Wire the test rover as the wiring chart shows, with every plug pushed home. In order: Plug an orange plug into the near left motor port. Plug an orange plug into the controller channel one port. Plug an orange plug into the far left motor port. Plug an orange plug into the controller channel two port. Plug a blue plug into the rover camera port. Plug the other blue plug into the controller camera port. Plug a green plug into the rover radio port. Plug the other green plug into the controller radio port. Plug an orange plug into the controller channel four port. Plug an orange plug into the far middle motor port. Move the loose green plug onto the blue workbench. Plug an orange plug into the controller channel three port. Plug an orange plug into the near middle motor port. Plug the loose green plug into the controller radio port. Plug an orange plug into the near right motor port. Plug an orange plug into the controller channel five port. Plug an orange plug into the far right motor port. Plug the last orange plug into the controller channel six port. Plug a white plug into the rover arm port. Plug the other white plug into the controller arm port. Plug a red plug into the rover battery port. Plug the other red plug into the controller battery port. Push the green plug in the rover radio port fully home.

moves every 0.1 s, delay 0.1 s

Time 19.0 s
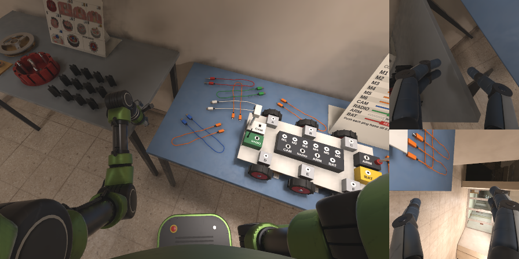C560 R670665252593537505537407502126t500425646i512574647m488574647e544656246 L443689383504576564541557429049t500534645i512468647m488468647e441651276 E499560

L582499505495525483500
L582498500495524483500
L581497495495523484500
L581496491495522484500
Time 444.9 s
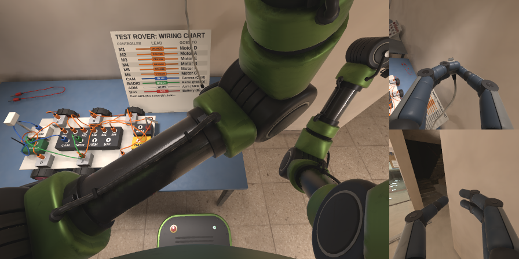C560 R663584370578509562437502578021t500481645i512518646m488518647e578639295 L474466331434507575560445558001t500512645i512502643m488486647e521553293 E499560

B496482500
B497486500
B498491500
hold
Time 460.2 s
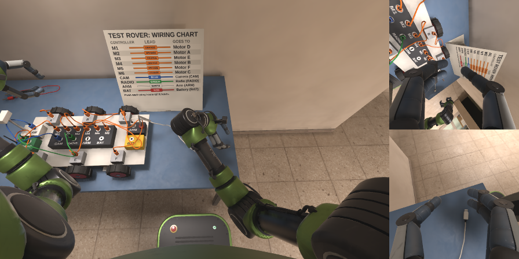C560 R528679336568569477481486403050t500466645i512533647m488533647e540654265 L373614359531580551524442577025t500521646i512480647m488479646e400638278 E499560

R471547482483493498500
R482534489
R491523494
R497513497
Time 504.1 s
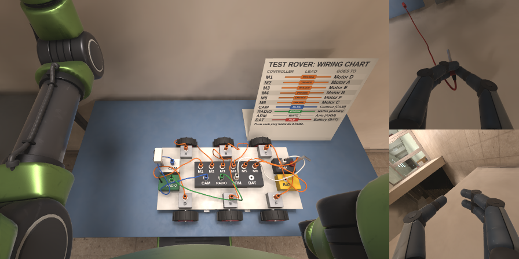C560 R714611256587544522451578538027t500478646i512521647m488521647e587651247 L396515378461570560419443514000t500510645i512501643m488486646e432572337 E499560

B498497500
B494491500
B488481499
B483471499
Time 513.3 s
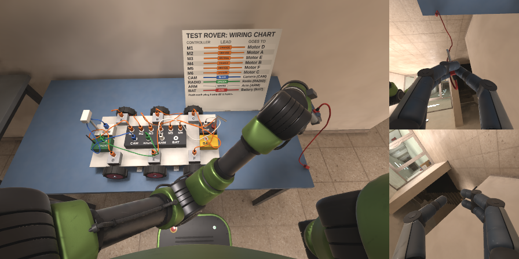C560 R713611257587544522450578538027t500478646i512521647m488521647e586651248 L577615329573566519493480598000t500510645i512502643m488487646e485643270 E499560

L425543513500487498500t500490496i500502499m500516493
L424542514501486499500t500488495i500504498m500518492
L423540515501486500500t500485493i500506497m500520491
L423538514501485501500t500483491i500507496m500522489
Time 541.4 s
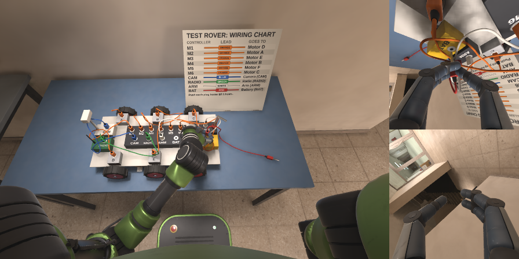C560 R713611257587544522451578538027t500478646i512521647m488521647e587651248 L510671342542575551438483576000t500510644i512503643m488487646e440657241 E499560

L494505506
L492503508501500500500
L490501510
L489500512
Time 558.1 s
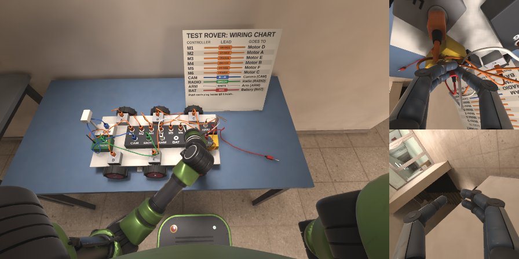C560 R713610257587544522451578538027t500478646i512521647m488521647e587651248 L510679343534581548436482575000t500508643i512504641m488487647e442657243 E499560

L500498499t500474484i500511494
L500497499
L500496499
L500494499
L500492498
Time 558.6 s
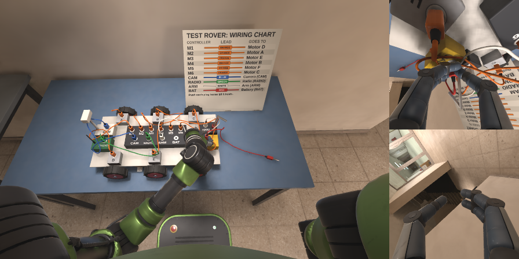C560 R713611257587544522451578538027t500478646i512521647m488521647e587651248 L510679343534581548437482575000t500508643i512504641m488487647e442657243 E499560

L500489498
L500487498
L500485498
L500484498
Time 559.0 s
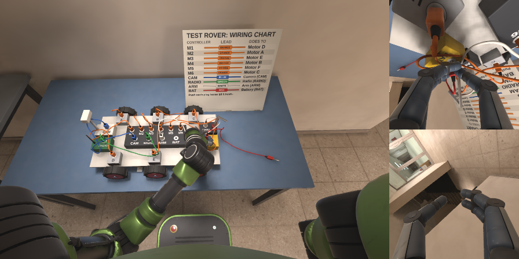C560 R713610257587544522451578538027t500478646i512521647m488521647e587651247 L510677342534581548437482575000t500508643i512504641m488487647e443657243 E499560

L500484498
L499487498t500475485m500530484
L499490499t500480489i500507496m500526487
L499491500t500486494i500503499m500522490
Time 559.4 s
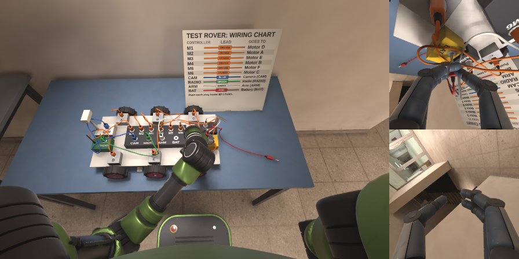C560 R713611257587544522451578538027t500478646i512521647m488521647e587651248 L510672342534580549437481575000t500508643i512504641m488487647e443657245 E499560

L499493500t500491497i500499501m500517493
L499494499t500491497
Lt500490496
hold
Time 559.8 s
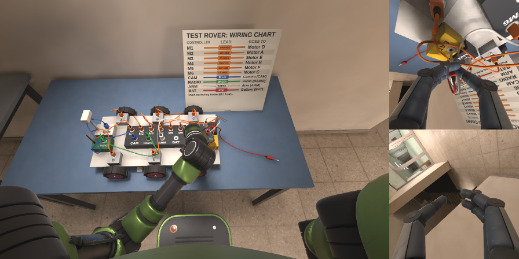C560 R713611257587544522451578538027t500478646i512521647m488521647e587651248 L510670342534580549437481575000t500509644i512502642m488487647e444657245 E499560

L499499499
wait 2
L498493500500500498500
L497485500500500497500
L497476501500500496500
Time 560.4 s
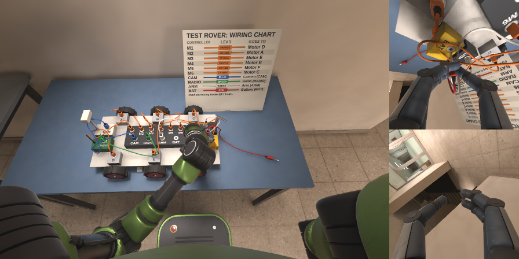C560 R713611257587544522451578538027t500478646i512521647m488521647e587651248 L510669342535580549436482575000t500509644i512502642m488487647e444657245 E499560

L499471501
L505472502
L510476504
L514488505
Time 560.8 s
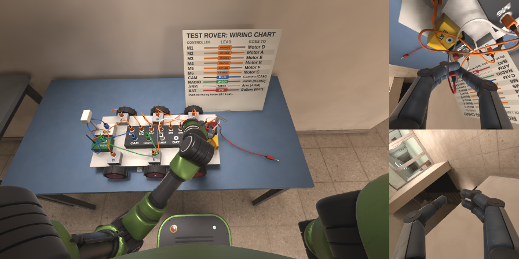C560 R713611257587544522451578538027t500478646i512521647m488521647e587651248 L510661343537579549436484575000t500509644i512502642m488487647e446657247 E499560

L515499505
L512512503
L507519501500500500500
L501524499
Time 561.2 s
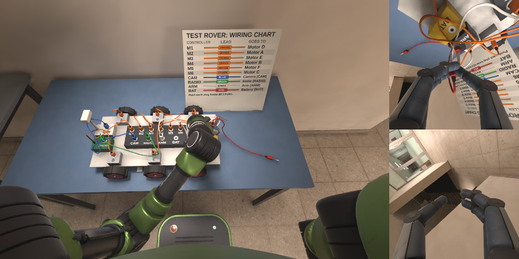C560 R713611257587544522450578538027t500478646i512521647m488521647e587651248 L515660345537579549436484575000t500509644i512502642m488487647e450656250 E499560

L497524498
L490520496
L483515495
L475510492
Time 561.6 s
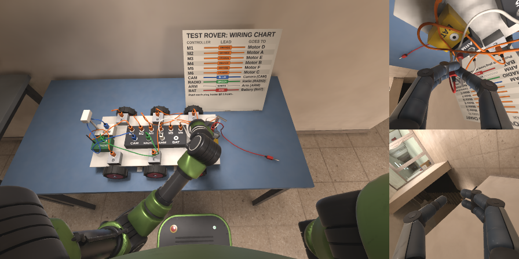C560 R713611257587544522451578538027t500478646i512521647m488521647e587651248 L514668344537579548436484575000t500509644i512502642m488487647e446657247 E499560

L471507491
L469505489t500490496m500517492
L468504489
L468502489
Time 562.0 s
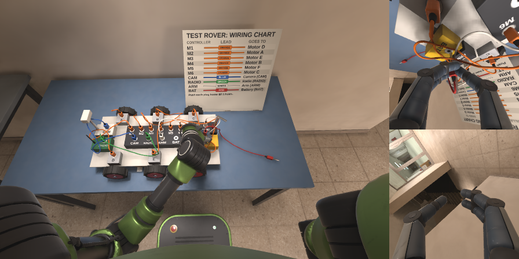C560 R713611257587544522451578538027t500478646i512521647m488521647e587651248 L507670342537579548436484575000t500509644i512502642m488487647e442657242 E499560

L468501490
L472500491
L476500492
L484499495
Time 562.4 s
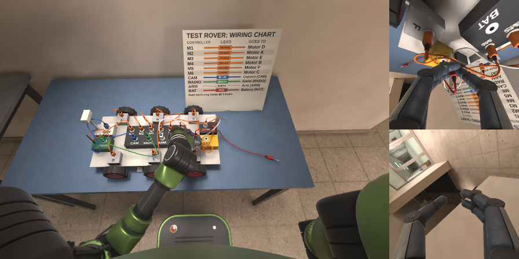C560 R713611257587544522451578538027t500478646i512521647m488521647e587651248 L496671339537579548436484575000t500510645i512502642m488487647e435656234 E499560

L493499498
L506498501
L518497505
L528497508
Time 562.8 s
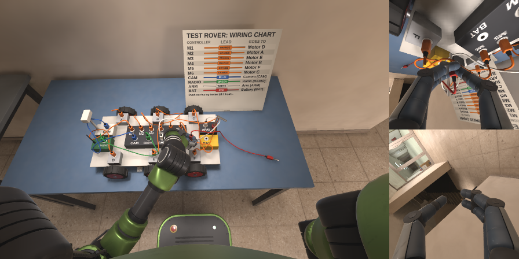C560 R713611257587544522451578538027t500478646i512521647m488521647e587651248 L495671339537579549436484575000t500510645i512502642m488487647e435656234 E499560

L533498510
L532499509
L528500508
L521500505
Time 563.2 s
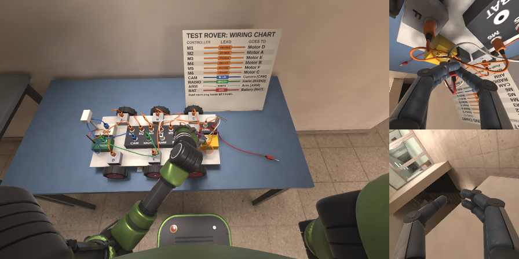C560 R713611257587544522451578538027t500478646i512521647m488521647e587651248 L504670341537579549436484575000t500510645i512502642m488487647e440657240 E499560

L513500503
L507500501
hold
hold
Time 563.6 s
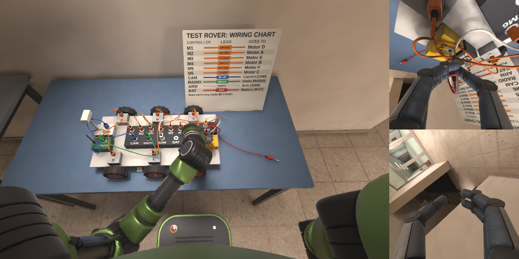C560 R713611257587544522451578538027t500478646i512521647m488521647e587651248 L510671343537579549436484575000t500510645i512502642m488487647e443657244 E499560

hold
hold
L500495498500500501500
L501490498500500503500
L501483498
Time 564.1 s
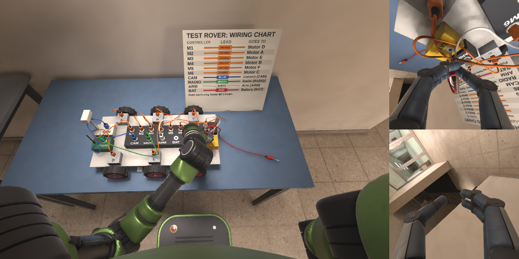C560 R713611257587544522451578538027t500478646i512521647m488521647e587651248 L510670343536579548436484575000t500510645i512502642m488487647e443657244 E499560

L500478498
L499475498
L499475498
L498478497
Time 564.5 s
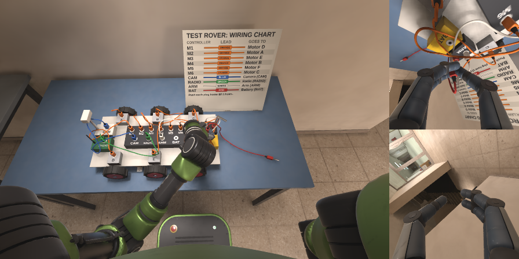C560 R713611257587544522450578538027t500478646i512521647m488521647e587651248 L510663342535580549436482575000t500510645i512502642m488487647e445657246 E499560

L496483496
L494489494t500490496m500518491
L493493493
L493496493
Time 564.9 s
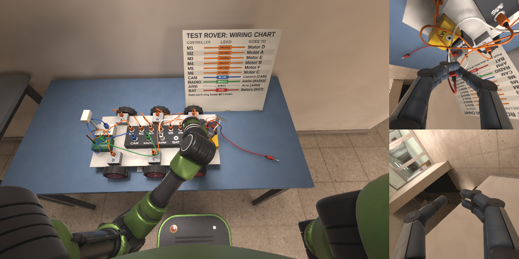C560 R713611257587544522451578538027t500478646i512521647m488521647e587651248 L509658341535580548436482575000t500510645i512502642m488487647e446657247 E499560

hold
hold
L498500498
hold
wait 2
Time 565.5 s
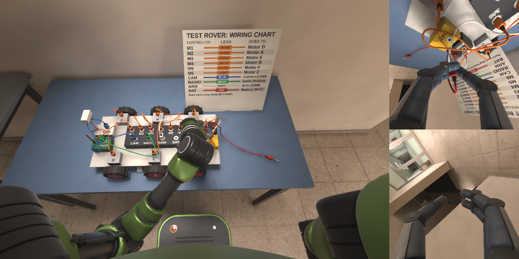C560 R713611257587544522451578538027t500478646i512521647m488521647e587651248 L508658340535580548436482575000t500510645i512502642m488487646e445657246 E499560

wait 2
L499501495501500500500
L499504492
L499511491
L499517493
L499523496
